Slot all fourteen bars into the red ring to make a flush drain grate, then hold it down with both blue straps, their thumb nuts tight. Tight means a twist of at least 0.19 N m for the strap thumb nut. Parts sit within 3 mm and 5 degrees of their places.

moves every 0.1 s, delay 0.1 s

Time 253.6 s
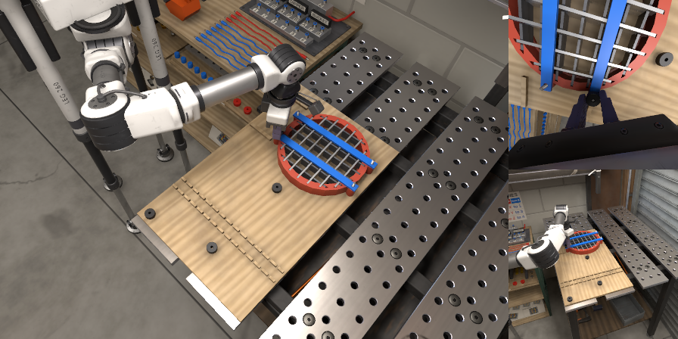C559 R518702401500600500455500411024e436644362

R500500500500559500500
R501500500500560500500e501500500
R500500500500560500500e501501500
R500500500499559500500e501501500
R500500500499559500500e501501500
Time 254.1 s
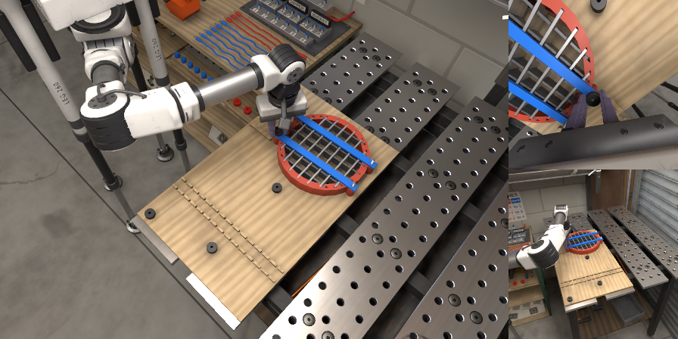C559 R518702401500600500400500497024e436644363

R500500500500560500500
R500500500500556499500
R500500500500536500500
hold
hold
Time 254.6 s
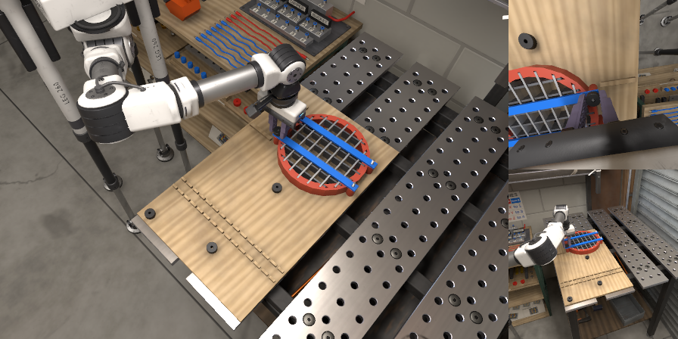C559 R518703401500600500425500566024e435640364

hold
R500500500500497500510
R500500500500490500500
R500500500500471500500e502512496
R500500500500452500500
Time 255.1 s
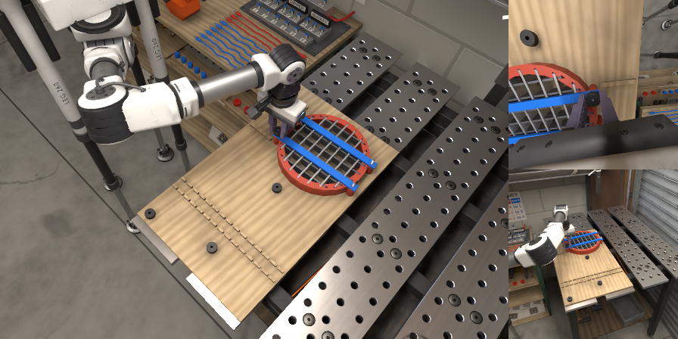C559 R518702401500600500414500550030e435642363

R500500500500442500500
R500500500500441500500
R500501500500441500500
R501500500500440500500e503517496
R500500500500440500500
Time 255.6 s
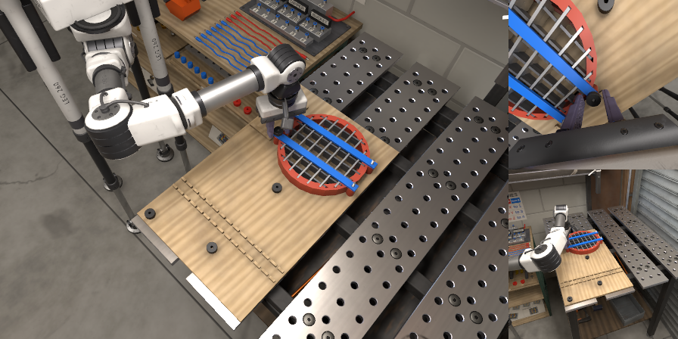C559 R518703401500600500414500449034e437651361

R500500500500441500500
R500500500499441500500
R500500500499440500500
R500500500500440500500e503515498
R500500500500441501500
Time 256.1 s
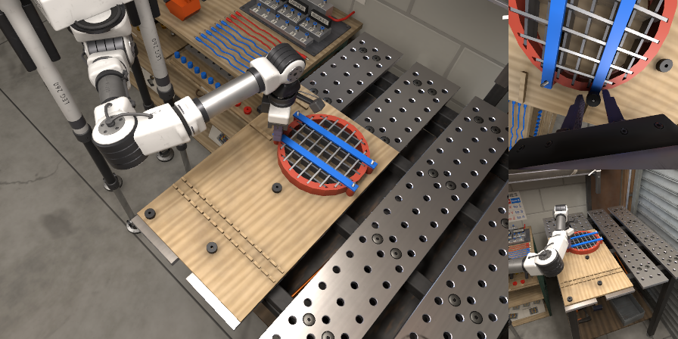C559 R518702401500600500505500400034e438658359

R500500500500441501500e499498500
R500500500500440501500
R500500500500440500500
R500501500500441500500e500504499
R500500500500441500500e499493501
